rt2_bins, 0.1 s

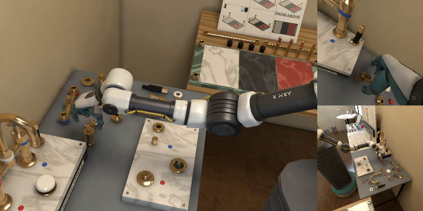R 600 -485 110, 0 0 -100, 90 -43 0, 46, tips 15 5 124, 15 88 125, 6 44 74, -10 40 66, -21 40 59. Base. Camera 504 299 938, -12 -72 -69, -99 9 8

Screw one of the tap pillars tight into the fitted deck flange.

0 128 128 128 128 128 128 112 128 124 128 130 131 128 127 134 142 128 128 128 128 128 128 128 128 128
